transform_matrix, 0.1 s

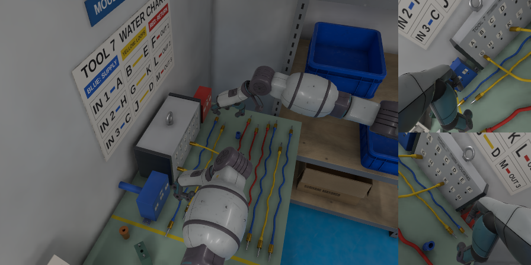R 798 -382 90, 13 -23 -96, 87 48 0, 38, tips 22 18 143, 22 98 145, 9 55 93. L 652 43 85, -7 25 -97, -96 -27 0, 39, tips 22 -18 143, 22 -99 145, 9 -55 93. Base. Camera 317 415 961, 43 -53 -73, -78 -62 0
right matrix: -0.467 0.875 0.129 0.798 0.844 0.485 -0.230 -0.382 -0.264 0.001 -0.964 0.090; gripper: 0.038; thumb: 0.022 0.018 0.143; index: 0.022 0.098 0.145; middle: 0.009 0.055 0.093
left matrix: 0.265 -0.962 -0.066 0.652 -0.930 -0.273 0.246 0.043 -0.254 -0.004 -0.967 0.085; gripper: 0.039; thumb: 0.022 -0.018 0.143; index: 0.022 -0.099 0.145; middle: 0.009 -0.055 0.093
base: 0.000 0.000 0.000

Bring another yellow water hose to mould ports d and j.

right matrix: -0.447 0.886 0.122 0.800 0.856 0.463 -0.229 -0.388 -0.260 0.002 -0.966 0.081; thumb: 0.021 0.018 0.142
left matrix: 0.319 -0.944 -0.084 0.649 -0.911 -0.330 0.247 0.047 -0.261 -0.002 -0.965 0.077; thumb: 0.023 -0.018 0.143; middle: 0.009 -0.054 0.092
